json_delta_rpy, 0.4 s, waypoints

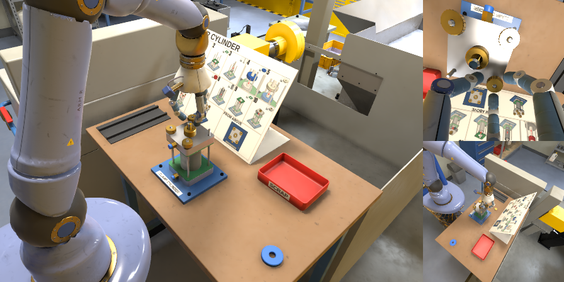R 471 90 168, 0 0 -100, 36 93 0, 36, tips 0 -26 147, 22 13 147, -23 13 147. Base. Camera 1 -407 646, 57 52 -64, 69 -72 3

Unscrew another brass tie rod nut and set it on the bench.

{"arm": {"position": {"x": 0.0, "y": 0.1, "z": 0.1}, "rotation": {"roll": 0.0, "pitch": 0.0, "yaw": 0.3}, "grip": 0.17, "thumb": {"thumb_x": 0.0, "thumb_y": 5.0, "thumb_z": 0.0}, "index": {"index_x": -5.0, "index_y": -3.0, "index_z": 0.0}, "middle": {"middle_x": 5.0, "middle_y": -3.0, "middle_z": 0.0}}, "base": {"forward": 0.1, "left": -0.1, "turn_left": 0.0}}
